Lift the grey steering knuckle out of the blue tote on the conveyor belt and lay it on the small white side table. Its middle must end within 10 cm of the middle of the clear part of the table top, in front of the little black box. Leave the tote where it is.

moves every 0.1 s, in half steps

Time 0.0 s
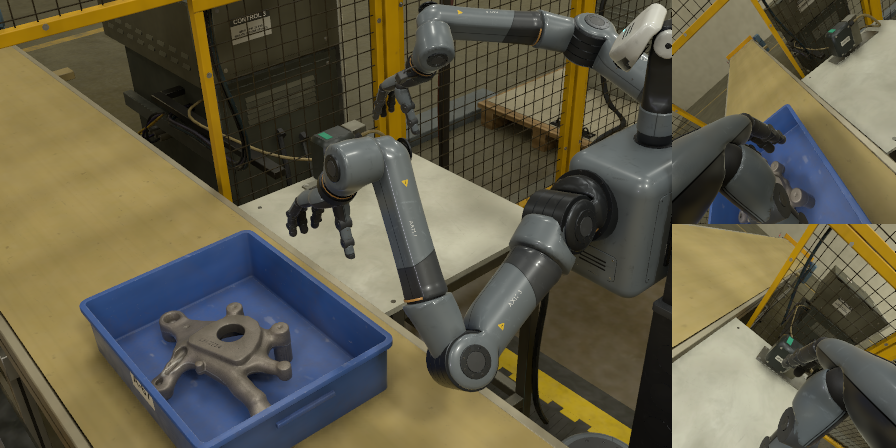C532 R522695660500600500439500579096t517487622i529606624m506607625r482607621e624656663 L486697547500600500560500420096t517513622i529394623m506393625r482393621e537719490

hold
R512500508 L493504503501490502500e509492487
R530500517500502500500 L479510512503472505500e523480468
R552498531500506500500 L473512517506460508500e529472458
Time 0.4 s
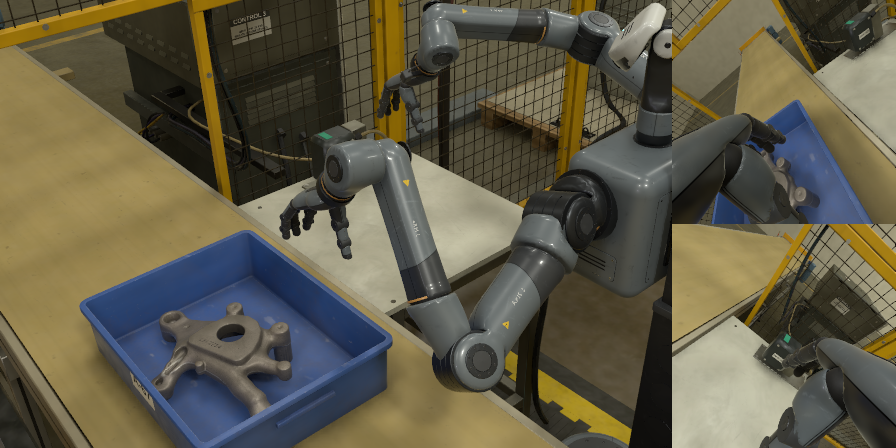C532 R526695662500600500440500580096t517487622i529606623m506607625r482607621e626656665 L482699548497600501571503429096t517513622i529394623m506393625r482393621e539717487

R571498544500508500500 L473516519507452510500
R584500554500510500500 L473518519508450512500
R591498559500510500500 L471516518508450512500e507490490
R598498561499512498500 L469516514507448510500
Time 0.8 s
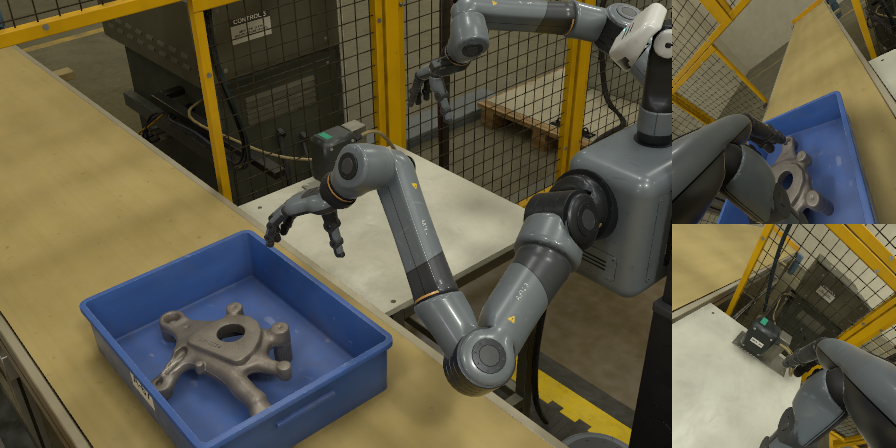C532 R545695674499600500446499584096t517487622i529606623m506607625r482607621e643655673 L476702552489599503591511460096t517513622i529394623m506393625r482393621e542714483

R602496559499512498500 L468518512505448511500
R603498561499512498500 L468518512506450513500
R602500563499512498500 L466518513508450512500
R603500563499512498500 L467518511507448510500
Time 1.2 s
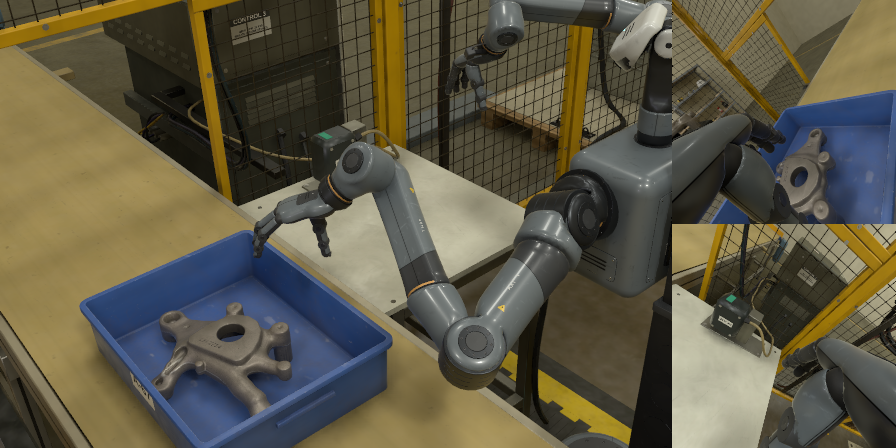C532 R567695688500600500454500589096t517487622i529606623m506607625r482607621e664656677 L468706555480598502598520499096t517513622i529394623m506393625r482393621e539709483

R603502561499512498500 L468520506505450511500
R603502561499512498500 L469520503505450511500e471464513
R601502562499512498500 L468520502507450510500
R598500561500512500500 L467522500507450510500
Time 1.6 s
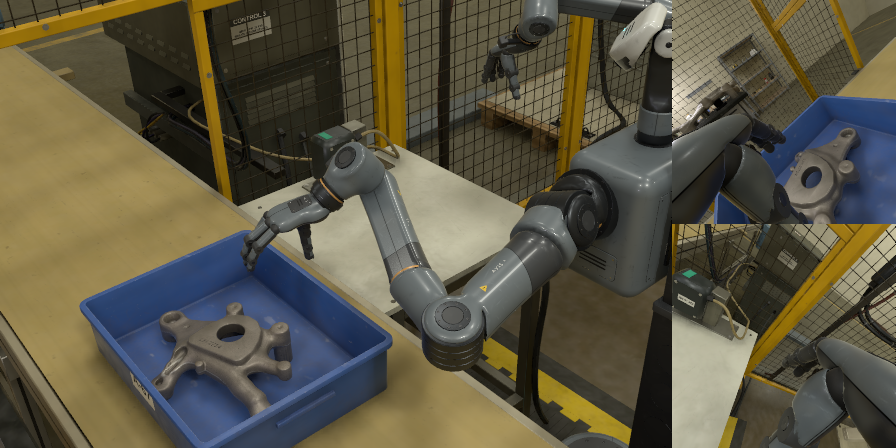C532 R589695701500600500462500592096t517487622i529606623m506607625r482607621e685658675 L461711555473596497589526536096t517513622i529394623m506393625r482393621e533702487

R595500558500510500500 L468522497507450510500
R583500552499510498500 L469522494507450510500e466464531
R571500544499508498500 L469520490507450510500e468456530
R555502534499506498500 L468522484507450510500e471446529
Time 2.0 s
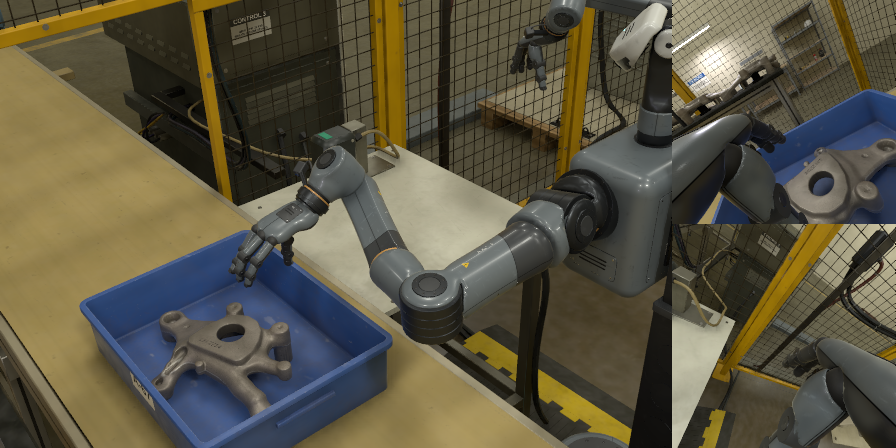C532 R607696712500600500468500595096t517487622i529606623m506607625r482607621e700659669 L453715554468594491567530568096t517513622i529394623m506393625r482393621e525694493

R538500526500504500500 L467526476507452510500e478438523
R523498516 L463530458503466507500e494438511
L458536442502484504500e511468486
Re499502498 L464536435
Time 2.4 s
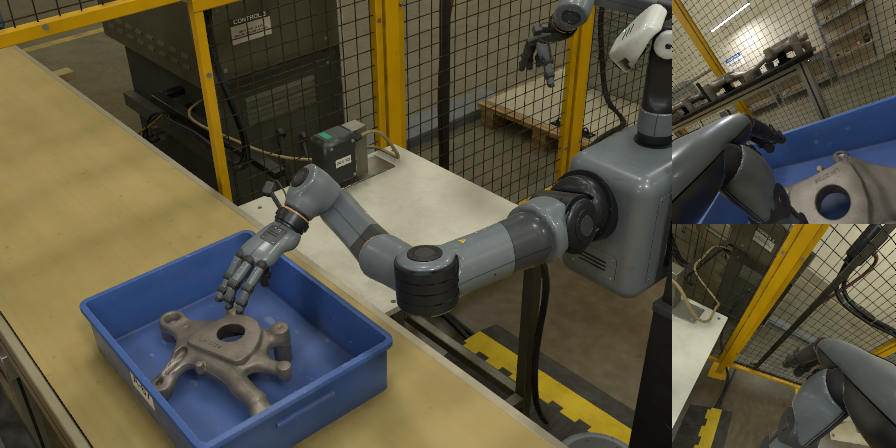C532 R611696715500600500469500595096t517487622i529606623m506607625r482607621e704660667 L445723543466593486550531581096t517513622i529394623m506393625r482393621e524683495

R499498498 L471528436
L479520446
L487516458
L494506477
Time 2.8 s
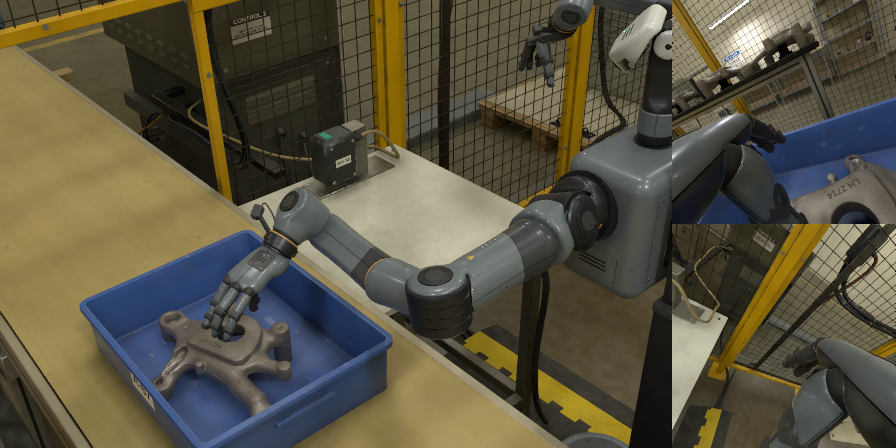C532 R611695715500600500469500595096t517487622i529606623m506607625r482607621e704659667 L441727532466593486550530581096t517513622i529394623m506393625r482393621e528689489

L500504491
hold
L500500500
hold
L487506501
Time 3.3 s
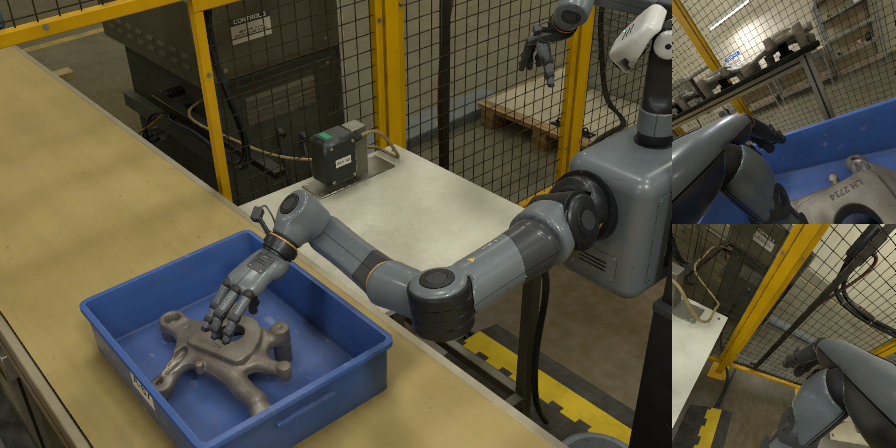C532 R611695715500600500469500595096t517487622i529606623m506607625r482607621e704659667 L441727532466593486550531581096t517513622i529394623m506393625r482393621e529689489

L471516504500504500500
L452530506500508500500
L438540509500510500500
L448548506500508500500
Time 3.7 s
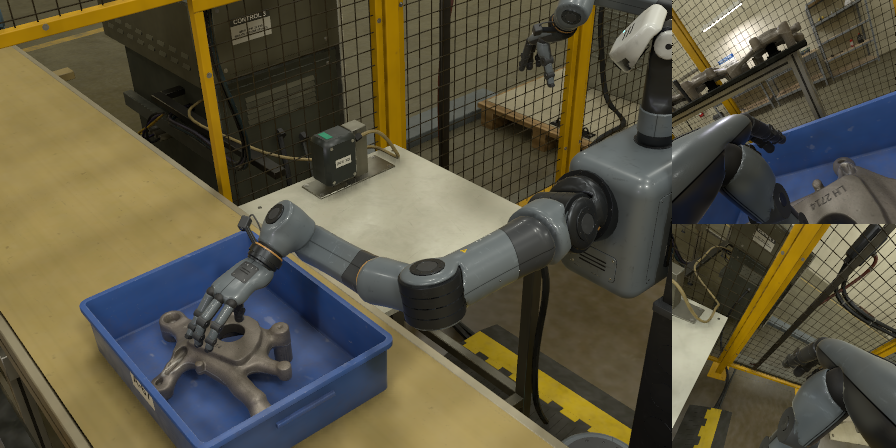C532 R611695715500600500469500595096t517487622i529606623m506607625r482607621e704659667 L431733533466593487554531579096t517513622i529394623m506393625r482393621e525687493

L471556504
L490562507
L495562509
L496560511e495534513
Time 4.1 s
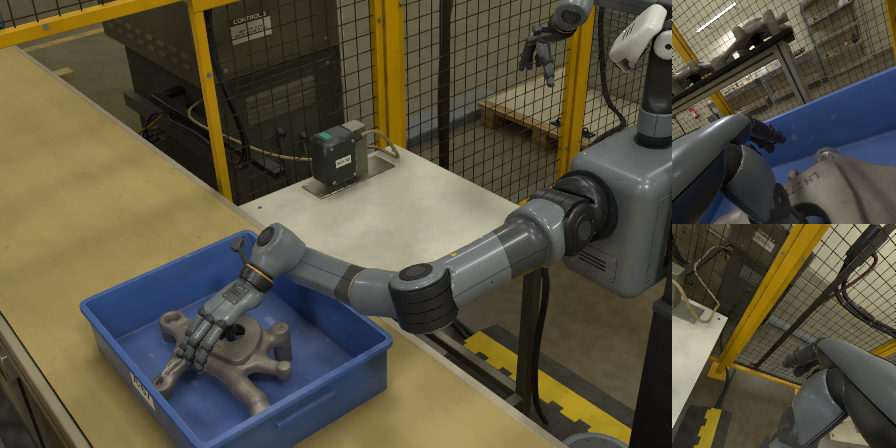C532 R611695715500600500469500595096t517487622i529606623m506607625r482607621e704659667 L427746534466593488555531578096t517513622i529394623m506393625r482393621e522693497

L496560511
L495554509
L496548506
L497530503
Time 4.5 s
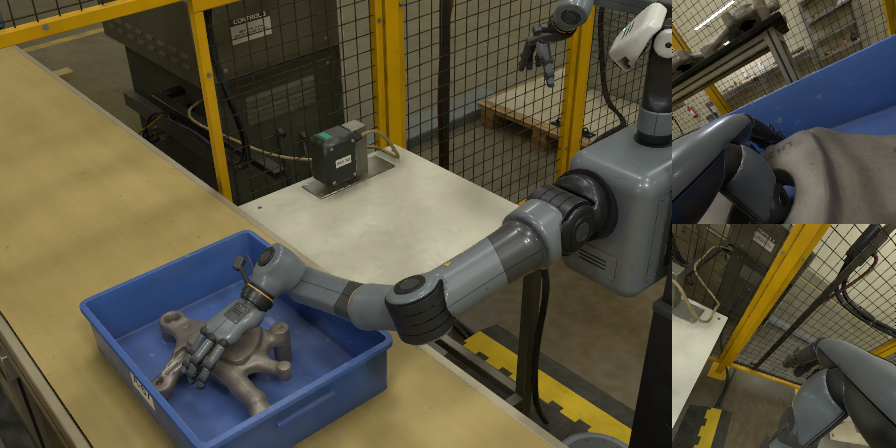C532 R611696715500600500469500595096t517487622i529606623m506607625r482607621e704659667 L426758536466593488555531578096t517513622i529394623m506393625r482393621e522701500

L501512502
hold
hold
Lt500499500i500499500m500501500r500501500
Lt501490502m500514501r501509502
